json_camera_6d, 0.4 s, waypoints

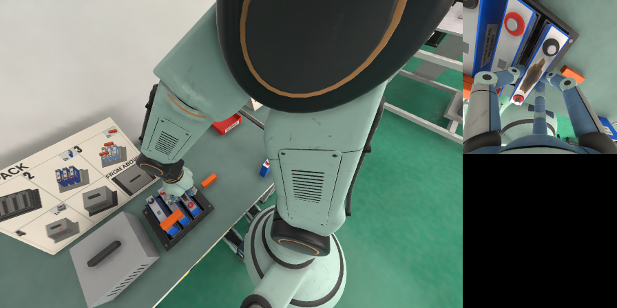R -164 138 569, 0 53 84, 73 -58 37, 14, tips 0 -34 146, 5 3 146, -5 3 145. Base. Camera 650, 0 -54 -84
{"arm": {"position": [-0.164, 0.138, 0.569], "rotation": [-0.688, -0.613, 0.388, 0.725, -0.582, 0.368], "gripper": 0.014, "thumb": [0.000, -0.034, 0.146], "index": [0.005, 0.003, 0.146], "middle": [-0.005, 0.003, 0.145]}, "base": [0.000, 0.000, 0.000]}

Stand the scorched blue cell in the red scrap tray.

{"arm": {"position": [-0.163, 0.105, 0.530], "rotation": [-0.689, -0.613, 0.387, 0.725, -0.581, 0.370], "gripper": 0.028, "thumb": [0.000, -0.007, 0.135], "index": [-0.026, -0.015, 0.117], "middle": [0.025, -0.014, 0.117]}, "base": [0.000, 0.000, 0.000]}
